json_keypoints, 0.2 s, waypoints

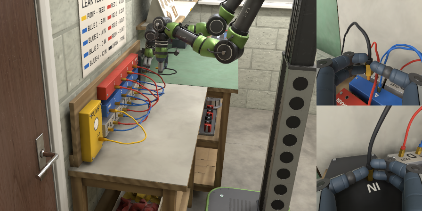R 640 -214 964, 11 27 -96, -10 96 26, 4, tips 0 -10 126, 12 11 131, -12 12 131. L 510 -13 1059, 0 -50 -87, 0 87 -50, 4, tips 0 10 126, 12 -10 131, -12 -12 130. Base. Camera 212 1700 1614, 17 -90 -40, -98 -19 2
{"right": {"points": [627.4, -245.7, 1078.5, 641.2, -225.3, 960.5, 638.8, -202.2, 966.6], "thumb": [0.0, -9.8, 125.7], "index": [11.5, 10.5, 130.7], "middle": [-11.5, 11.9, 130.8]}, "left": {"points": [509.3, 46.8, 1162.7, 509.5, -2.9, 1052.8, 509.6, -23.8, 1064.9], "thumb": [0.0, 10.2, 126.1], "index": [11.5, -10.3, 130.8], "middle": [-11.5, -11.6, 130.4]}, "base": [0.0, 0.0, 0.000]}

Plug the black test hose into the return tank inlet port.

{"right": {"points": [634.9, -246.1, 1079.4, 649.7, -223.7, 962.0, 647.7, -204.5, 967.2], "thumb": [0.0, -1.0, 120.7], "index": [11.5, -0.4, 124.5], "middle": [-11.5, 1.9, 125.1]}, "left": {"points": [510.6, 46.7, 1162.3, 510.4, -4.7, 1053.4, 510.5, -22.0, 1063.4], "thumb": [0.0, 1.3, 121.4], "index": [11.5, -0.5, 125.1], "middle": [-11.5, -1.8, 124.7]}, "base": [0.3, 0.0, 0.000]}
